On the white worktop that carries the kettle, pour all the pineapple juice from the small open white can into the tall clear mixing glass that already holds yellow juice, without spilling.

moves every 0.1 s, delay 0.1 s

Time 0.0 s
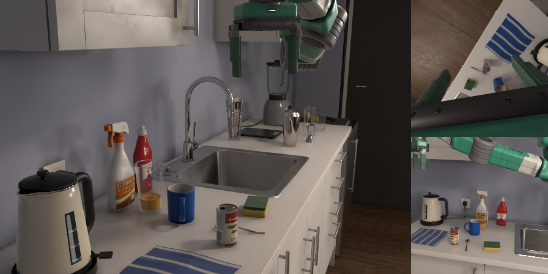C513 R528519458503600497407502465110e571494525

hold
R500505507501498500500
R501513519502495501500e530510498
R503522532503490502500e548511499
R504529541505487503500e554508502
R503532544506484504500e550504505
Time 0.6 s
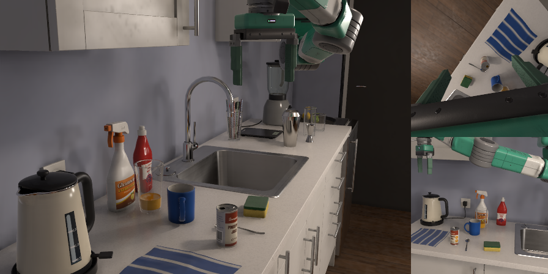C513 R529525466502600499410501456110e581497524

R502532543507483504500e545498509
R501531541507482505500e539495510
R501530538507481506500e535502509
R500528534507481506500e530513507
R499526531506481506500e527519506
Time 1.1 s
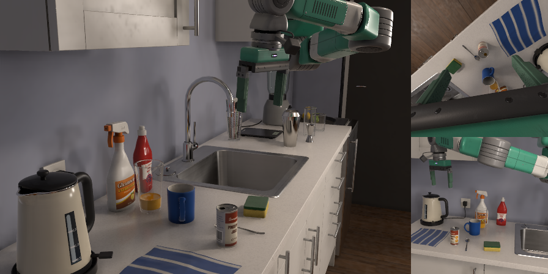C513 R530541487493599508427501431110e603497528

R498526528506482506500e527519508
R499525525505482507500
R498525523505482507500e523525508
R498523521504481507500e522528509
R497522519503481507500
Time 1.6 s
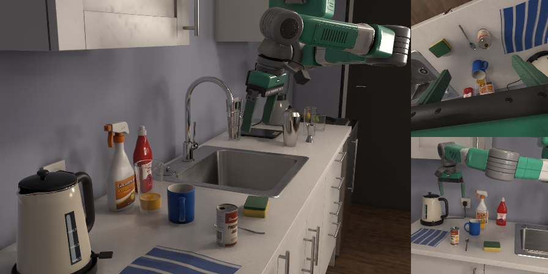C513 R529553500479597512453501412110e616507531

R497522517503482507500
R496521515502482508500
R496522514502482508500
R496521513501482507500
R496521512501482507500
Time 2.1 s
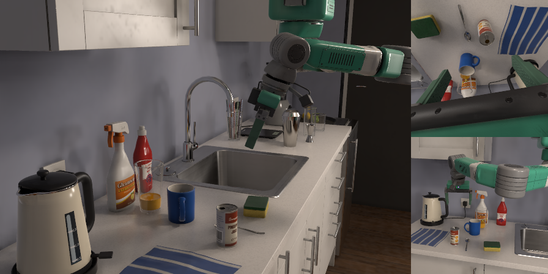C513 R527564508464593507483501401110e627519537

R496521511500482508500
R496522509500482508500e516519516
R495521507499482507500
R495521506499481507500
R495522505498481507500
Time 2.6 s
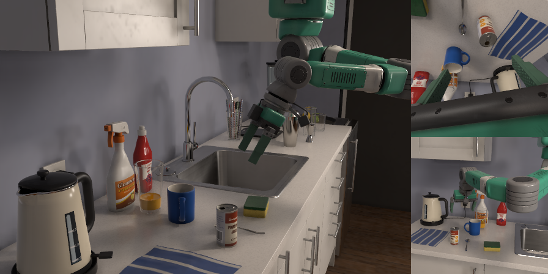C513 R525575512453588493515500401110e634529544

R495521504498482507500
R495522502497482507500
R495522500497482507500
R495523499496482507500
R493524497496482506500
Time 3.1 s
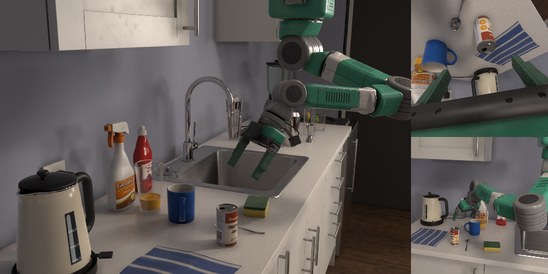C513 R523586513448581474546501411110e637543551

R493525495496482505500
R493525493495482505500e487538515
R493524492495484504500e486535515
R493522492496487504500
R495516493497491502500
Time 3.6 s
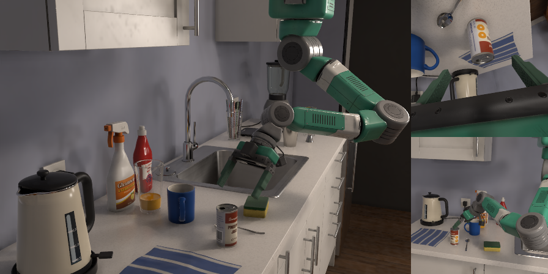C513 R519598511451574453569500428110e632562559

hold
hold
hold
hold
R497511495500500500478
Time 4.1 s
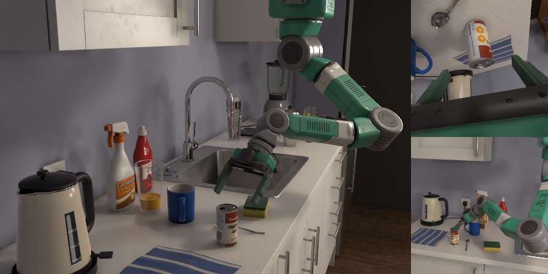C513 R518601509453572449573500432110e629568562

R493521490
R490529488
R490530487
R491528488
R492524490
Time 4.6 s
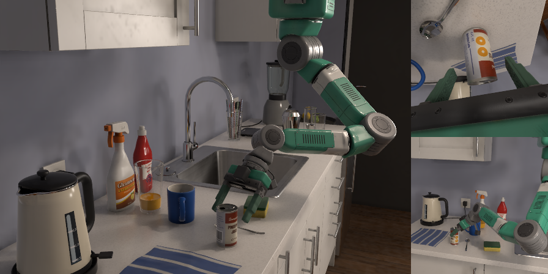C513 R514613504453572449573500432088e625571562

R494520493
R496515495
R498508497
hold
hold
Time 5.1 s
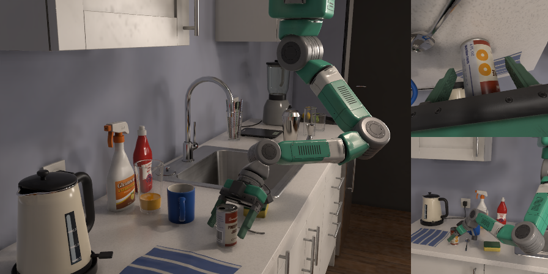C513 R512621501453572449573500432088e620574562

R500500500
hold
R500500500500500500460
R500500500500500500460
R500500500500500500471
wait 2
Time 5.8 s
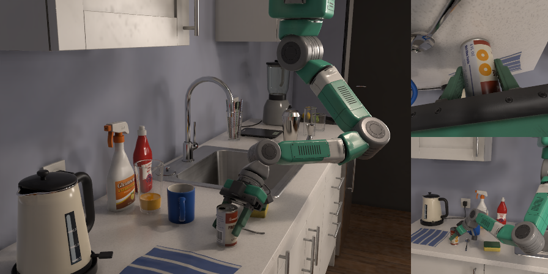C513 R512621501453572449573500432052e620574562

hold
R499496500e501496496
R498489501
R496481503500501500500
R492476506500503500500
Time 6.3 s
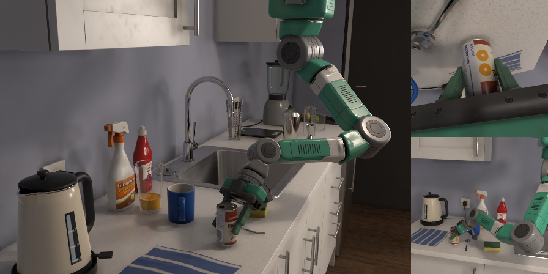C513 R511619501453572449573500432052e620573561

R487473509500506500500
R482472512500510499500
R480473514499513498500
R478474516499515497500
R477475518498517496500
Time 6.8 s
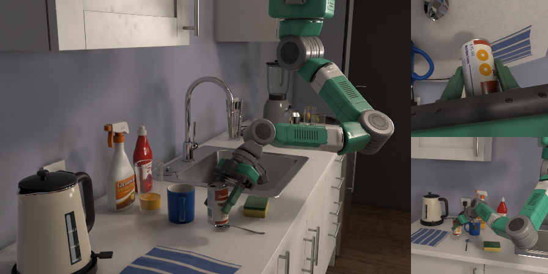C513 R505606506448573455564498424052e619567553

R477477518498517494500e489472471
R478479518497517494500e486471472
R478480519496517494500
R477480520495517493500
R477481521495517493500
